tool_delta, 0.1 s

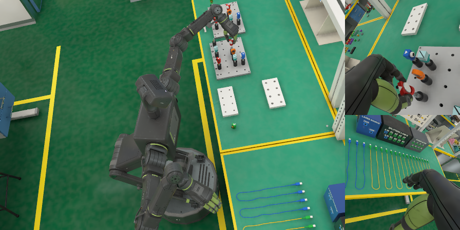R -128 1418 495, 0 100 0, 88 0 -48, 96, tips 15 -12 123, 21 106 124, 4 106 125, -13 107 122, -28 104 102. L 61 1614 1545, 0 100 -1, -78 1 62, 13, tips 15 -26 124, 16 -64 125, 6 -45 63, -10 -42 56, -22 -42 51. Camera 1750, -16 83 54, 98 19 0

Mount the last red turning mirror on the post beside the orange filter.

R500500500500500500500 L496502514499499500487t501487497i501512497m500501500r500500500l501501501
